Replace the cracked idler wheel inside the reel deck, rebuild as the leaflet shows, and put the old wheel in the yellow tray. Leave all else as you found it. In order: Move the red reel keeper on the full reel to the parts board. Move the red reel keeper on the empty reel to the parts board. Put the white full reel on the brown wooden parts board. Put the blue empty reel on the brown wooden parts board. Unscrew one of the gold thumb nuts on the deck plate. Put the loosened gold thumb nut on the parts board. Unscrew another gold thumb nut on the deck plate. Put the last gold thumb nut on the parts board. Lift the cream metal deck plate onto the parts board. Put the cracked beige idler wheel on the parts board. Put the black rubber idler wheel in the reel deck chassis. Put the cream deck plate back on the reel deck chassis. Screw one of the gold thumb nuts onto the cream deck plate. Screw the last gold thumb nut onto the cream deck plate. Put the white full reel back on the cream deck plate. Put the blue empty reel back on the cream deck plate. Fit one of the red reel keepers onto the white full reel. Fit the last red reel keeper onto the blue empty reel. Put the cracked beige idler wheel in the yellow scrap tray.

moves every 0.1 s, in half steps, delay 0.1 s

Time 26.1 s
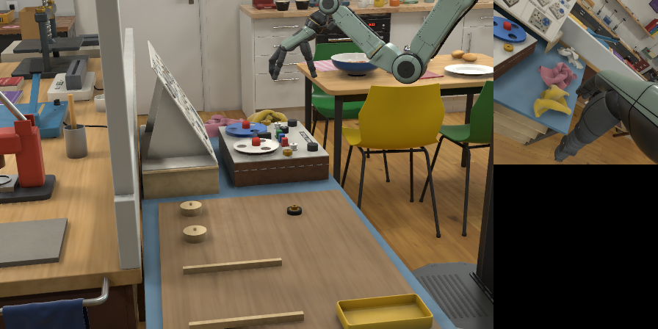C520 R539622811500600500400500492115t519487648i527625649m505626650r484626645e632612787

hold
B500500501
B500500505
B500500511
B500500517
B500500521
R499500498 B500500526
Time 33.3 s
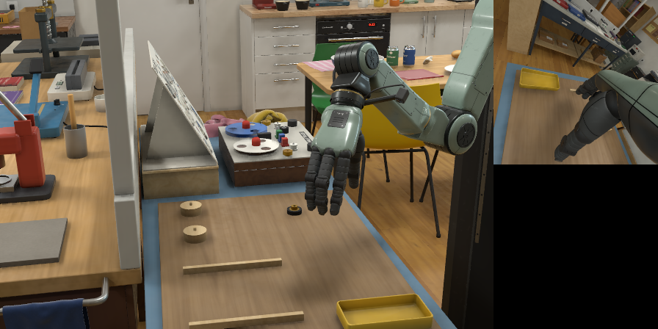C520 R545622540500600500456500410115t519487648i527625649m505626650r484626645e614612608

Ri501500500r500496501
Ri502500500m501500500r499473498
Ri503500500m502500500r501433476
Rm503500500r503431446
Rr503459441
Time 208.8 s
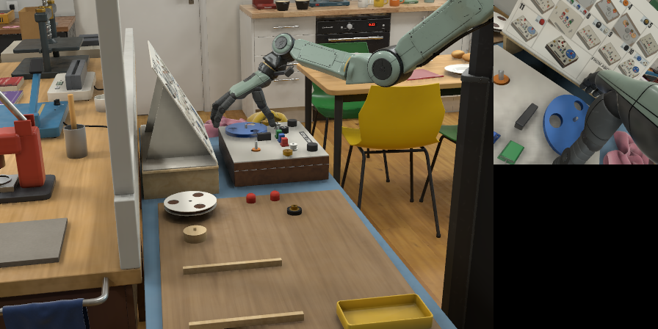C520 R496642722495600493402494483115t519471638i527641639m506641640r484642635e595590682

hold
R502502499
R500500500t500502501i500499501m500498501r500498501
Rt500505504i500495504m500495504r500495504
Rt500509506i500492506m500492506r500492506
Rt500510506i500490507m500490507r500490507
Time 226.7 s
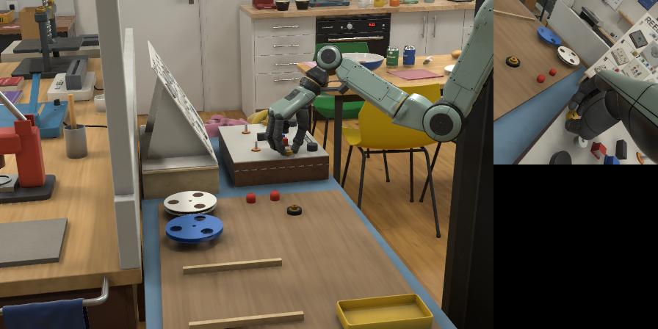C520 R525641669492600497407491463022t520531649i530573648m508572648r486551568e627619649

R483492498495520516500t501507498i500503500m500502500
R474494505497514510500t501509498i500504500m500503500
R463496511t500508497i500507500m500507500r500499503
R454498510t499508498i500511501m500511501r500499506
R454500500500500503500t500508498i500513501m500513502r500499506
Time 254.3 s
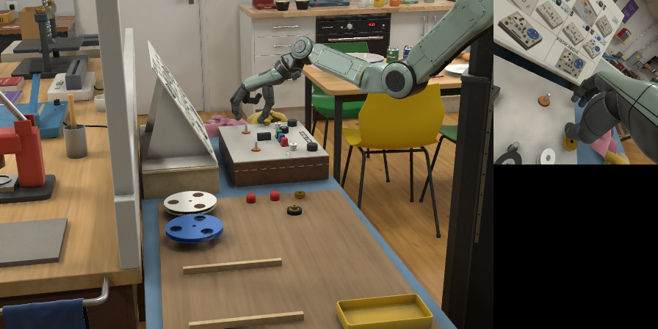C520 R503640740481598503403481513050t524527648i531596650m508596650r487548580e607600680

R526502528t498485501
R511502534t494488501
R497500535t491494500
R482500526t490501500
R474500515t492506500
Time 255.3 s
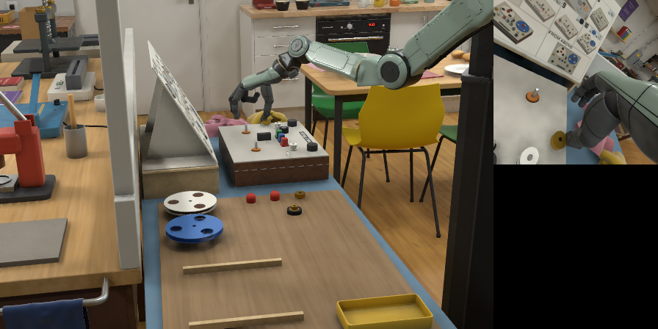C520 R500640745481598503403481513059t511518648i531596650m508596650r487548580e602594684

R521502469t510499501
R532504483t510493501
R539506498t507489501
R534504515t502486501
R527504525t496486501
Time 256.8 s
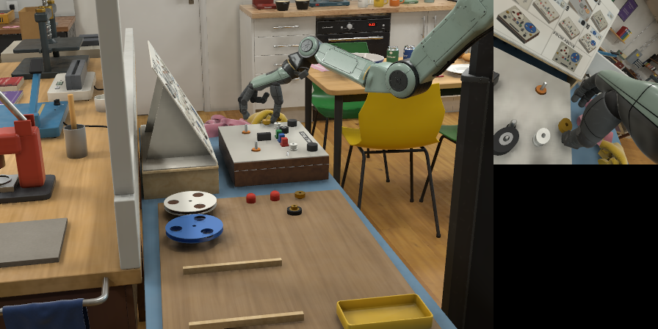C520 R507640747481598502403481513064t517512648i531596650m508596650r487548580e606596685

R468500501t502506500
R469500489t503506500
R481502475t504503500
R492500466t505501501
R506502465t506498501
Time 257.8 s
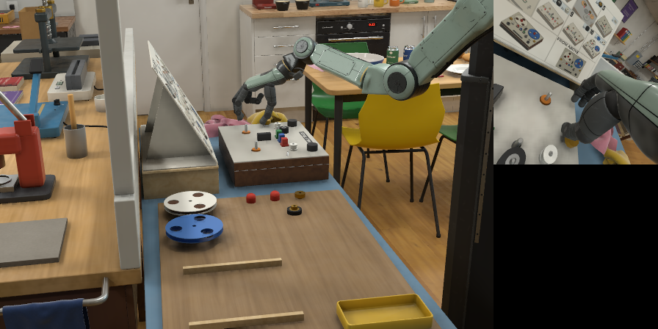C520 R504639740481598503403481513052t526524648i531596650m508596650r487548580e606599680

R524504522498498494500t492505500i500495500m500495500
R523504510499498488500t492501499i500492500m500492500
R518504504499500483500t493500499i500490500m500490500
R513504500498500481500t497502500i499500500m500500499
R510502497498500484500t499510499i499499499m500499499r500500498
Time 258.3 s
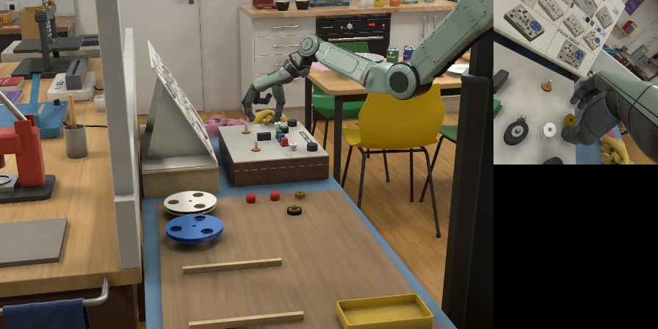C520 R511641743491600501401491513050t520518649i531586650m508587650r487548580e606598683

R510502497498500484500t500501500i500498500m500499500r500501500
R509500498499500488500t500501500i500496500m500496501
Rt500502500i500496500m500496500r500500501
Rt500505500i500497500m500496500
R500498500t500506500i500497500m500496500
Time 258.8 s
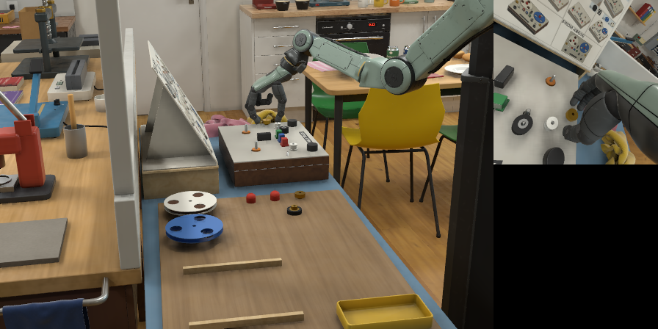C520 R513641743500600500401500513041t520524649i530584650m508584650r487549580e604596684

Rt500507500i500494500m500494500
Rt500509500i500492500m500492500
Rt500510500i500490500
Rt500510500i500495500m500495500
Rt500500499i500499500m500499500
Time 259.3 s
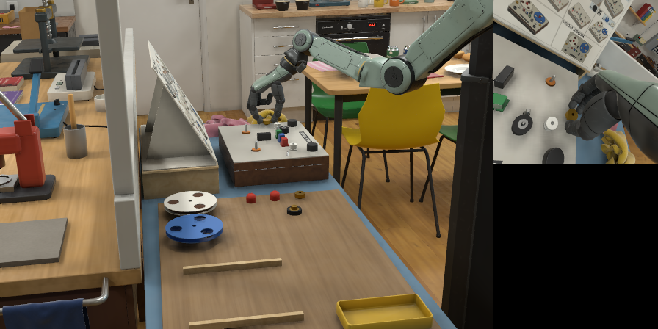C520 R513641743500600500401500513021t520535649i531574650m508575650r487548580e604596684

Rt501507497i499496498m500497498r500500498
Rt501514495i499492497m500494497r500500496
Rt502519495i498490497m500492497
Rt502516496m500494498r500500496
R500500500t502512497i499493498m500496499r500500497
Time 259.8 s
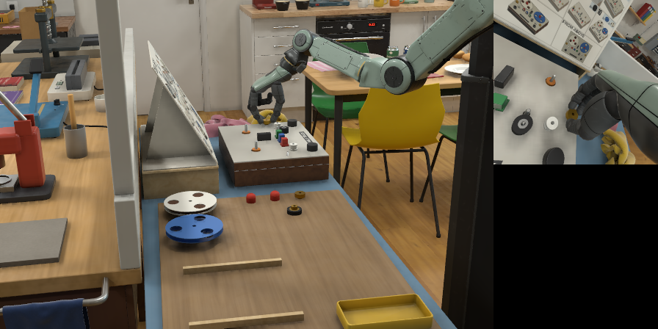C520 R513641743500600500401500513017t519537648i530574650m508572649r487548576e604596684

Rr500500497
Rr500501497
Rr500501497
hold
Rr500501497
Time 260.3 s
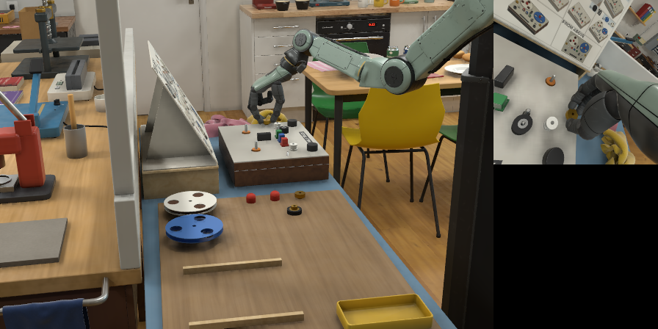C520 R513641743500600500401500513018t520536648i531574650m508572649r487549571e604596684

R500498500
R500492500
R500488500r500502499
R500484500t502514496i498491497m500494497
R500482500t502516496i498490497
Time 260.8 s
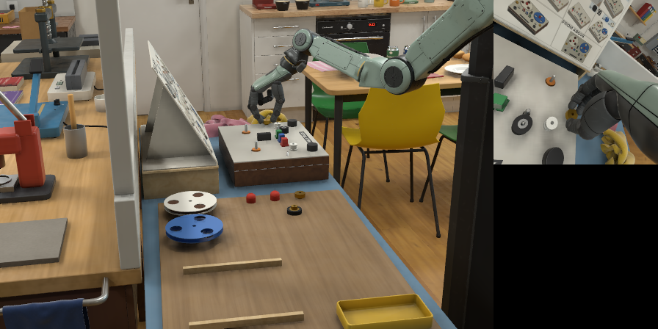C520 R513640743500600500401500513017t519537648i531574650m508572649r487552568e604596684

Rt501512497i499494498
Rt500505499i500497500m499496500r500499500
R500500500t500504499i500497500m499496500
R500500500t500506498i500495499m500496499
Rt501507498m500497499
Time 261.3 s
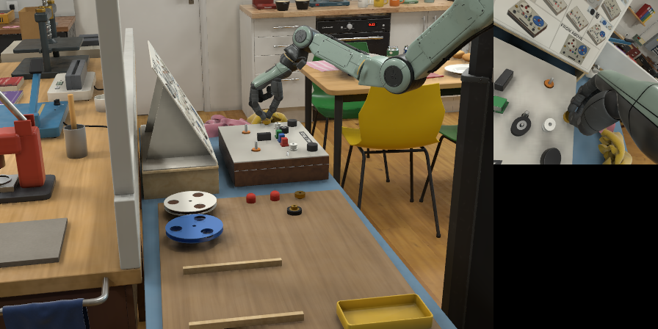C520 R513638743500600500401500513000t521551645i530565648m507564647r487551568e604596684

Rt501507498
Rt501507498r500501500
Rt499489504i501506502m501507503r500499502
Rt499485504i500509502m501511503r500498509
Rt499483503i501512501m501513502
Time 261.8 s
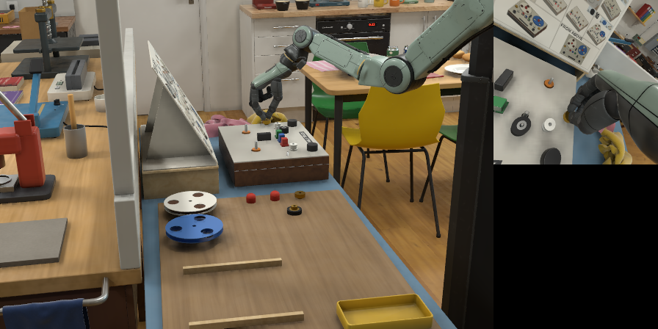C520 R513638743500600500401500513005t520545648i531569649m508569649r487550571e604595684

Rt499487501i500513501m500512501r500499507
Rt500491500i500509500m500509500r500499505
Rr500499503
Rm500502500
hold
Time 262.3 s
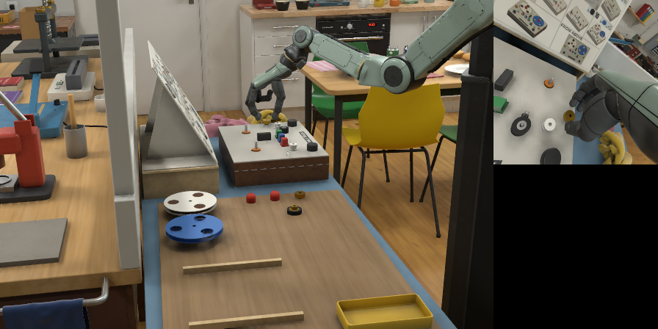C520 R513638743500600500401500513033t520531648i531582650m508582650r487548580e604595684

hold
R500500500500518500500
R500500500500544500500
R500500497501560502500
R500498497501566502500
R499498498500566500500
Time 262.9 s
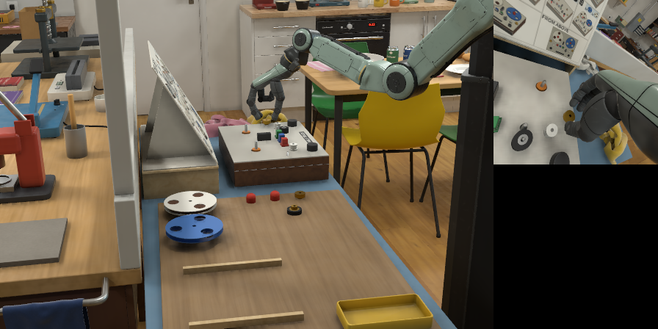C520 R513639743500600500411500546033t520531648i531582650m508582650r487548580e605601676

R500500500502566499500
R500502500502566499500
R499500498502566499500
R499498498502568499500
R499498498502570499500
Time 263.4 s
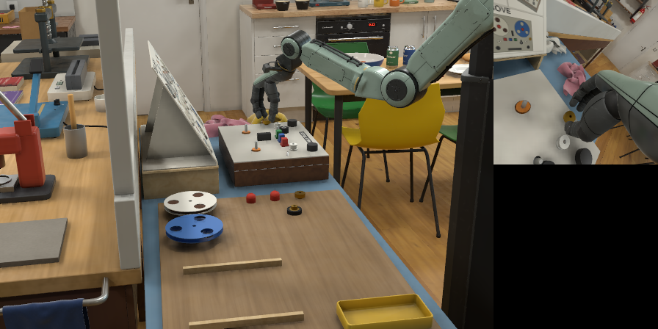C520 R513639743499600500457500590033t520530648i531582650m508582650r487548580e599600670

R500500500502570499500
R498500501500572497500
R500498500500554497500
R499496498502522499500
hold
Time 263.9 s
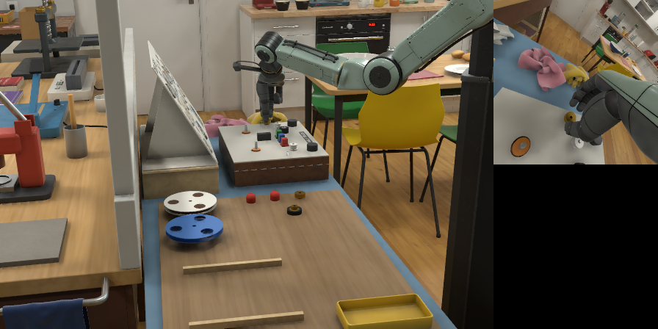C520 R513638743500600500513500599033t520530648i531582650m508582650r487548580e588591670

R502498499500500500500
hold
R500506500
R500516500499500498500i500501500
R503516500t500503500i500497500m500496500
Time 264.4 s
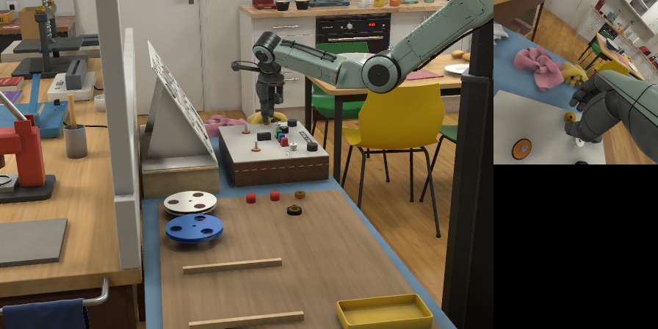C520 R513639743500600500513500599033t520530648i531582650m508582650r487548580e588591670

R503508500t500507500i500493500m500493500
R500504500t500510500i500490500m500490500
R500502500t500498500i500496500m500495500
R501502502500482500500i500496500m500495500
R501502502500452500500t501507498i500498499m500498499
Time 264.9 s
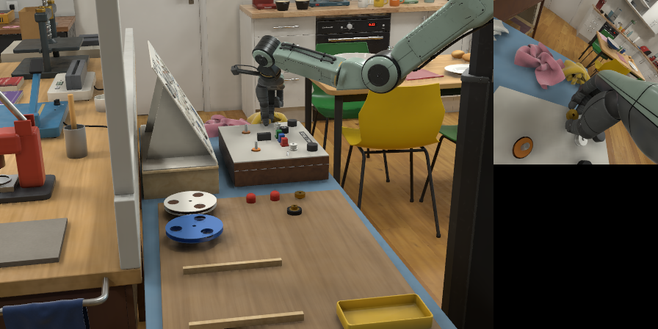C520 R513641742500600500511500599022t519533649i531575650m508574650r487548580e590593670

R503502500500436500500t501518496i499494498m499494497r500500497
R502498499498432501500t502526492i498490496m499491495r500500496
R500498500500432503500t501525492i498488496m499490495
R501498502501434502500r500500496
R501498502501436502500
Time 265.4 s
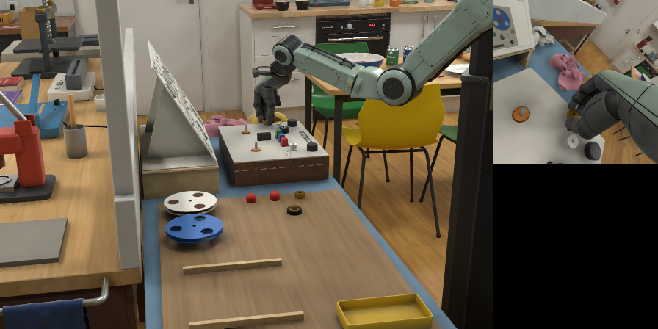C520 R513642742501600500452500588016t521537648i531573649m507571649r487548576e602602671

R500498503498436501500r500500497
R500498503498436501500m500491496r500501497
R500498503498436501500
R501498502498434501500r500501497
R501498502498434501500
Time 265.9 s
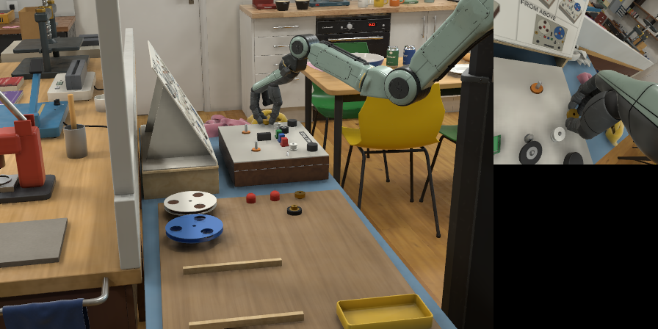C520 R513642742501600500413501549015t521538648i531573649m507571649r487549571e605601676

R500498503498434501500t499522493r500501498
R501498502498434501500
R501498502498438501500r500502499
R501500502498444501500
R500498500500448500500
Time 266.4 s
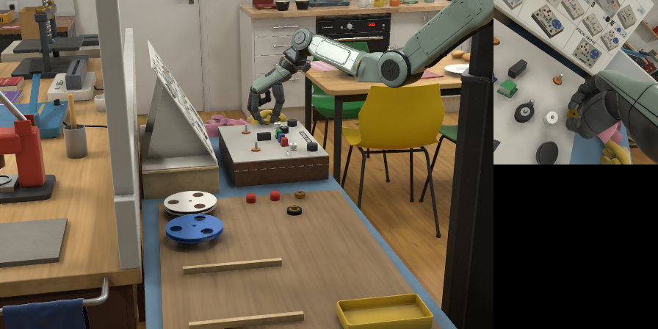C520 R513642743500600500401500483015t520538648i531573649m507571649r487551568e601587691

R500498500499462498500
R501498502497484500500
hold
R500498500500500500500
hold
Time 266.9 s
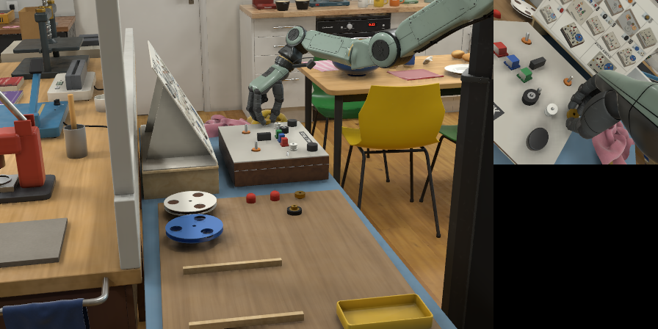C520 R513642743500600499407500462015t520538648i531573649m507572649r487552568e598580696

hold
R500498500
R500492500
R500488500
R501488502
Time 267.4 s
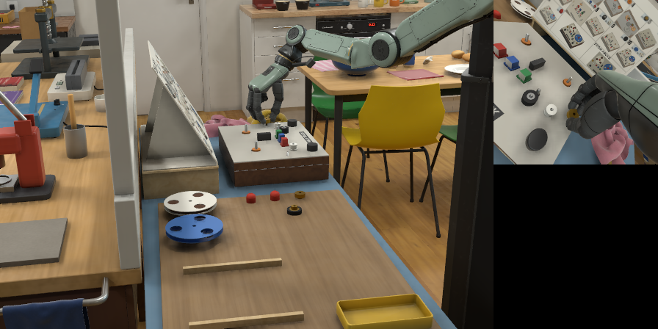C520 R513640743500600500407500462015t520538648i531573649m507572649r487552568e598580696

R501490502
R502494499
hold
hold
hold
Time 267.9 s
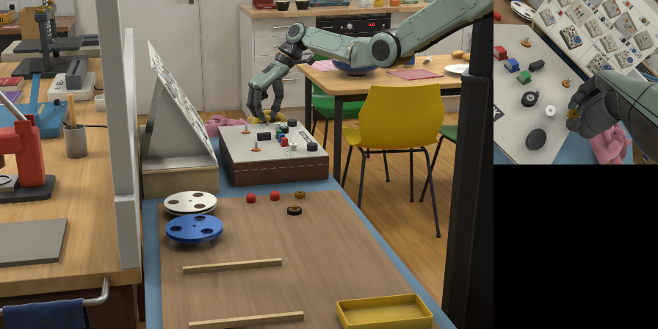C520 R513639743500600500407500462015t520538648i531573649m507572649r487552568e598580696

R500490500
R500480497
R505472481
R512468460500502500500
R518476441500504500500
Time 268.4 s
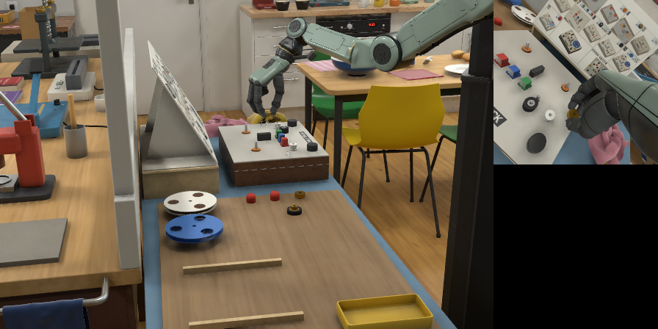C520 R515633738500600500407500463015t520538648i531573649m507572649r487552568e600586692

R523488427499504498500
R525498421499504498500
R526502412499504498500
R530502404499504498500
R531502399497506500500
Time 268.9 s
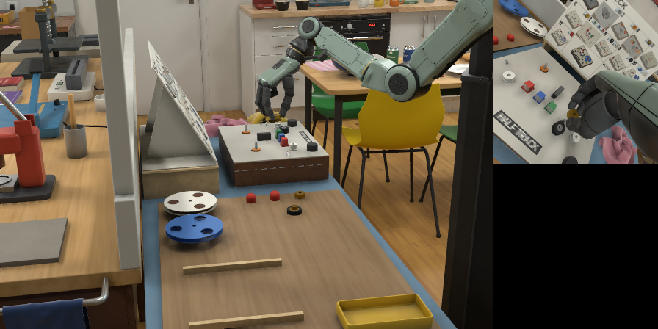C520 R522632716500600501406500467015t520538648i531573649m507572649r487552568e609603676

R531502396497506500500
R532500397499504498500
R531500396499504498500
R531502396497506500500t499522493i497487496m500491497r500500499
R531502396497506500500
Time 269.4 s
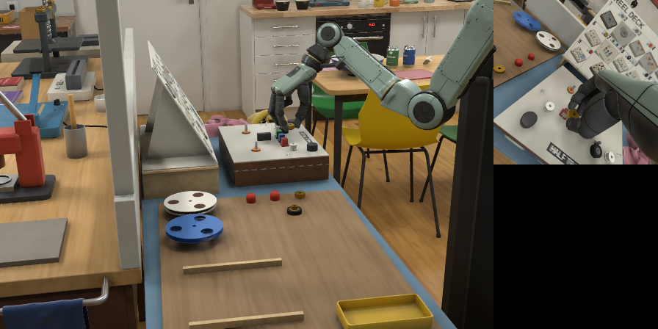C520 R531632687499600500404499473015t519538648i531573649m507572649r487552568e621616657

R532500397499506498500
R532500397499504498500
R531506399499504498500
R529514400499506498500t503522492m500489495
R528528405497506500500
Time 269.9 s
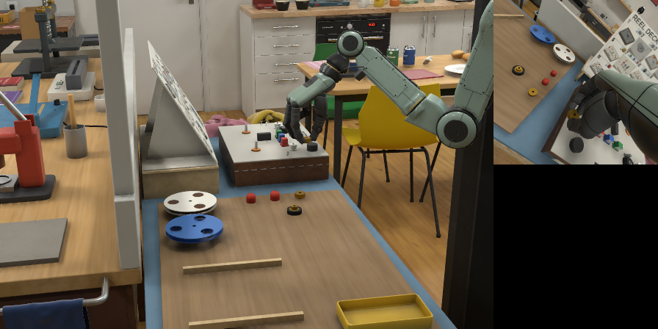C520 R540633659500600501402500478015t517538648i530572650m507573650r487552567e635622642

R528544411497504500500
R525560418500504500500
R523570427500504500500
R517572449
R509568473498500501500
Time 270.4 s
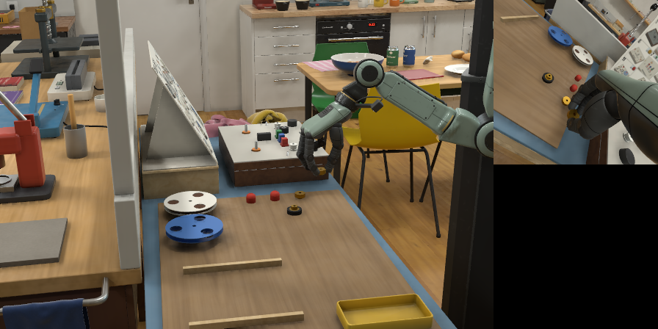C520 R546648639501600501402501482015t518538648i531573650m508573650r487552567e650624635

R502554489
R500538497t502518494i498490496m500492496
R500520500t501507499i499496499m500497499
Rt500499500i500501500m500501500
hold
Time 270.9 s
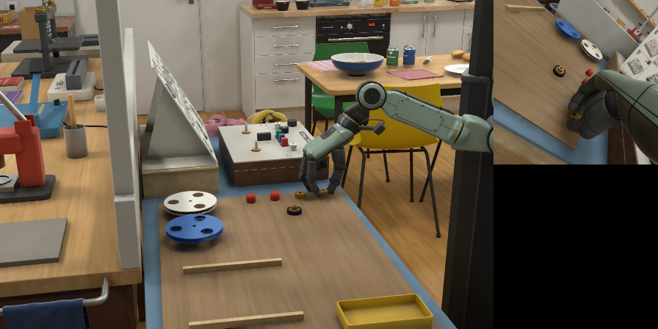C520 R547659636500600500402500482018t519537648i531574650m507573650r487552567e657624633

Ri500501500m500501500
Rt500500499m500501500
Rt500498500i500502500m500502500
Rt500494500i500507500m500508500r500499503
Rt501493501i500508500r500497507
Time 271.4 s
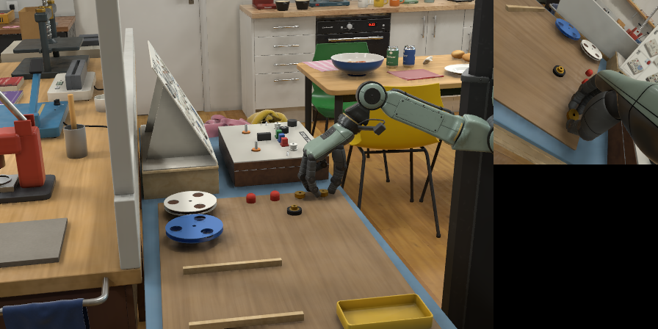C520 R547659637500600500402500482025t518534648i531577650m507578650r487551568e657624633

Rt501496501i500505500m501505500r500497508
Rt501499500r500498508
hold
Rr500500503
Rr500500502
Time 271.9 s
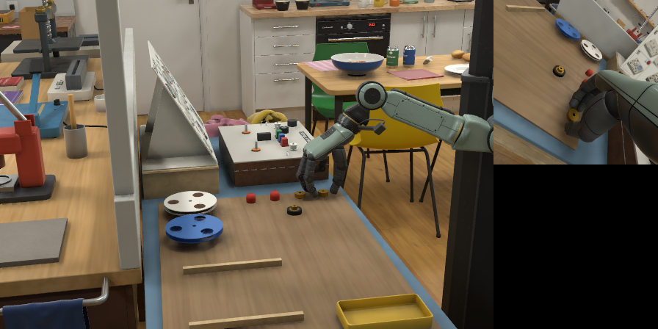C520 R547659637500600500402500482033t519530648i531582650m508583650r487548579e657624633

hold
R500498500t500498501i500502500m500502500
R500480500t500496501i500504500m500504500
R500458500
R501450502t500498500
R498452501
R498470501
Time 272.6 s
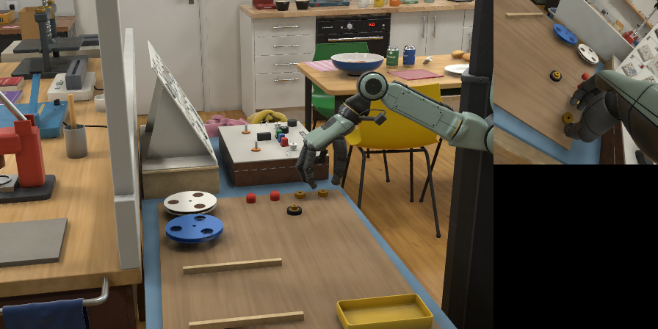C520 R547650637500600500402500482041t519526649i531586650m508586650r487548580e654624634

hold
hold
hold
Rt500497500i499505501m499496498
Rt500486502i496517503m498481486
Rt500472501i495528501m498471467
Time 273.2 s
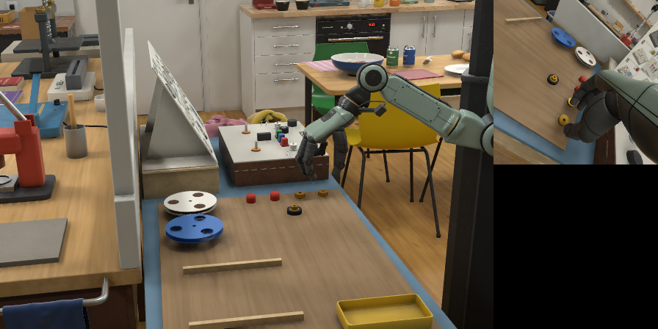C520 R547647637500600500402500482043t519524649i530590651m508583648r487548580e653624634

Rt501467498i494530497m500473449
Rt501476497i493520496m501488460
Ri495510497m501497477
Rt500496499i496503499m501500492
hold
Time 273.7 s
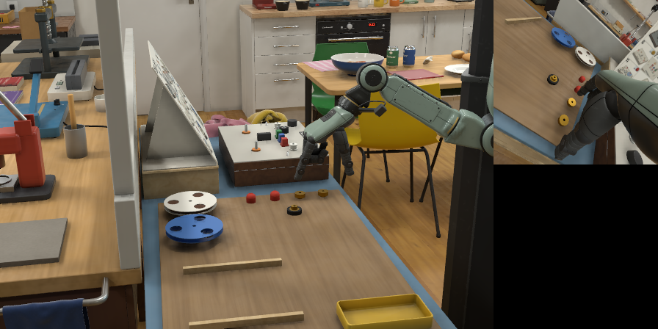C520 R547647637500600500402500482082t520488648i521625649m507553592r487548580e653624634

hold
R491482517t500503501i500498501
R479464539t500506501i500495501
R468452557499500498500t500509501i500492501
R462446572500502497500t500510500i500491500
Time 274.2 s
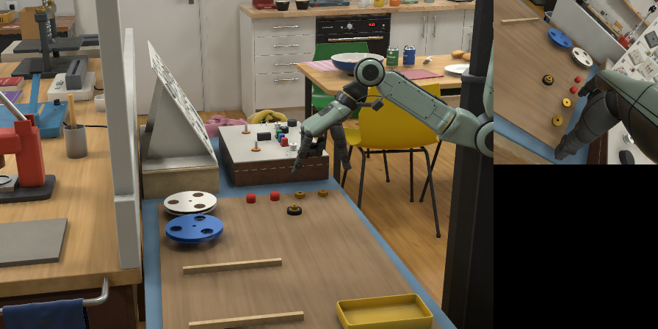C520 R544642642500600500402500482075t520492649i520620650m508553590r487548580e645624636

R456450581t500510500i500490500
R454462585500500497500t500510500i500490500
R452478589502500496500t500510500i500490500
R451490590t500511500i500490500
R449498592502502499500t500511500i500490500
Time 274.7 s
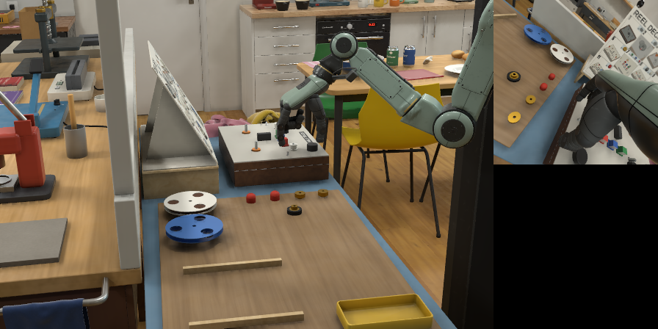C520 R531632666503600500402503482051t520508649i520603650m508553590r487548580e623618648

R449500592502502499500t500510500i500489500
R452500592502500499500t500509500i500495500
R452498592502500499500t500502500i500495500
R451498590502502499500t500502500
R453502584
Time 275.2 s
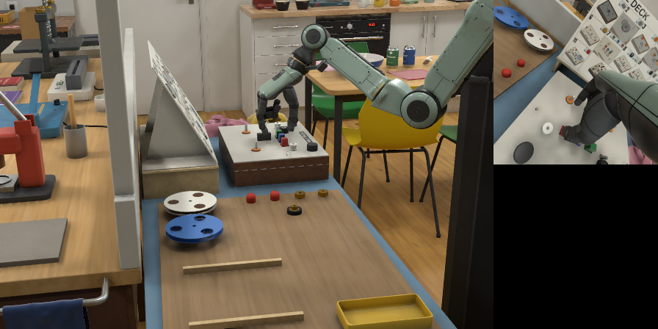C520 R517632692505600500402505483033t520520649i520591650m508553590r487548580e608608663

R466514561503500500500t500510499i501490499m500500497r500501498
R481524537t500502500i500499500m500500499r500501500
R491518514t500506499i500494499
Rt500497500i499504500m500500502r500500501
hold
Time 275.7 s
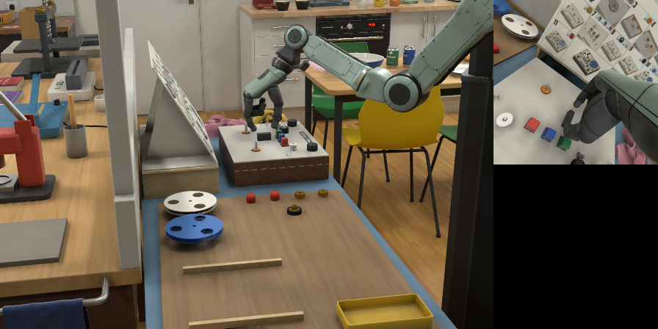C520 R510635704506600500402506483023t520526648i520585649m508553589r487549579e603604668

hold
R502512499
R504522499
R504524499
R500520500
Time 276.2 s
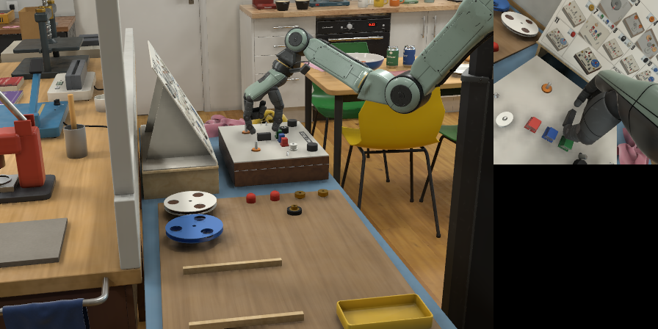C520 R510638704506600501402506483028t520523648i520589650m508553590r487549579e605605667

R498514501
R498510501t500502500i500499500
R500506503t499505500i500496500
R501504504
Rt499504500i500496500
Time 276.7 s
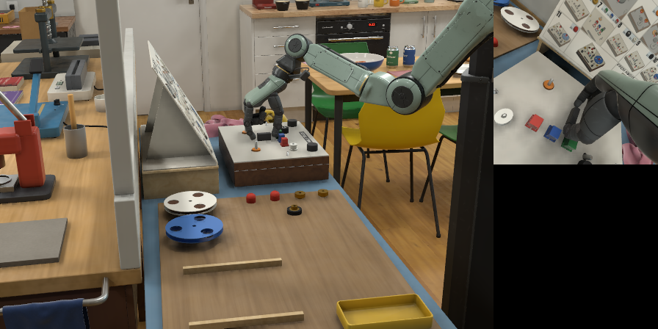C520 R510642704506600501402506483024t520527648i520587650m508553590r487549579e605605667

Rt499498500i500496500
hold
R500502500t499500500i500501500
R501502502t501514497i502488497m500500498r500500498
R501502502t502528493i504476493m500499496r500500496
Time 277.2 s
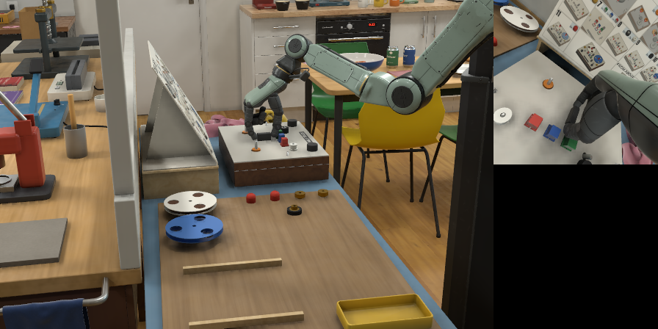C520 R510642704506600501402506483023t520527649i520584650m508553590r487549579e605605667

Rt503535489i505467489
Rt502527492i504474492m500500496r500500497
Rt501519495i503482495m500500496r500500497
Rt501514497i502487497m500500496r500500497
Rt500511498i501490498m500500498
